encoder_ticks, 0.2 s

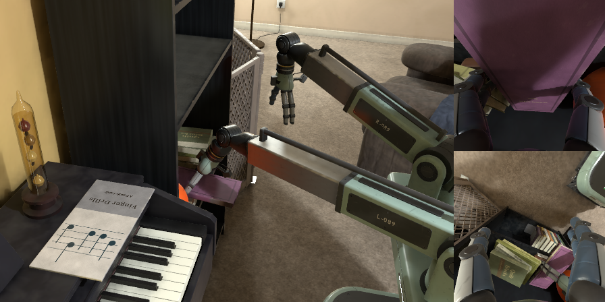R joints 36 106 169 0 -106 -155, 511 -500 232, 0 0 -100, -50 87 -1, 126, tips 0 -75 146, 12 74 147, -12 74 147. L joints -33 87 276 -10 -58 -62, 756 -236 64, 49 -13 -86, 16 99 -6, 123, tips 0 77 144, 12 -66 146, -12 -61 147. Torso joints 336. Camera 431 952 954, 15 -84 -53, -98 -20 4
2452,3259,169,2047,841,281,126,0,-75,146,12,74,147,-12,74,147,1678,3039,276,1930,1385,1339,123,0,77,144,12,-66,146,-12,-61,147,336

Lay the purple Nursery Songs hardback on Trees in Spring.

2452,3259,169,2047,841,281,126,0,-75,146,12,74,147,-12,74,147,1678,3040,275,1931,1385,1339,108,0,65,148,12,-66,147,-12,-41,149,336
